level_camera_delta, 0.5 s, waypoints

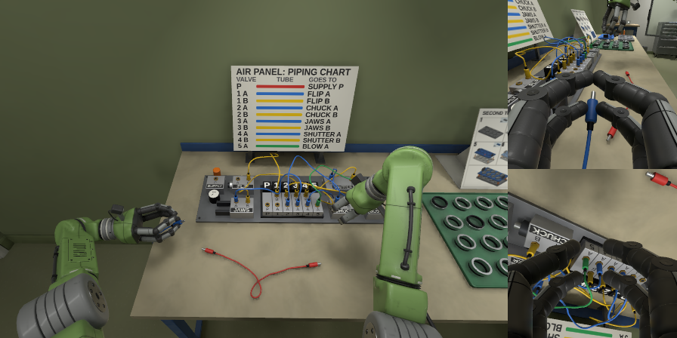R 257 580 399, -15 95 26, -86 0 -50, 21, tips 18 -19 146, 18 18 146, -18 19 146, -18 -18 146. L -224 596 381, 98 3 19, 19 1 -98, 0, tips 18 7 146, 18 -6 146, -18 -12 147, -18 12 146. Base. Head 0 46. Camera 739, 0 72 70, 100 0 0

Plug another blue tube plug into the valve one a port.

R500500500t500500500i500499500m500500500r500500500 L482434497507483480500t500498499i500504498m500506498r500495498 B500500500
